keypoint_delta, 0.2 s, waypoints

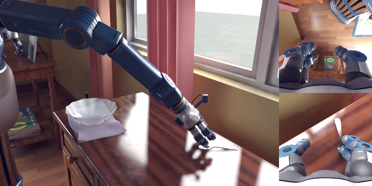R 222 442 804, 70 71 -7, -10 0 -100, 70, tips 0 -47 115, 15 45 117, -15 46 117. L -595 259 1209, 12 99 6, -85 13 -51, 40, tips 0 32 116, 15 -31 118, -15 -30 118. Camera 483, 0 35 94, 100 0 0

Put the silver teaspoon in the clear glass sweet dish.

R501508500500499500500499500t500500499i500500500m500500500 L500500500496501498503499503t500500500i500500500m500500500
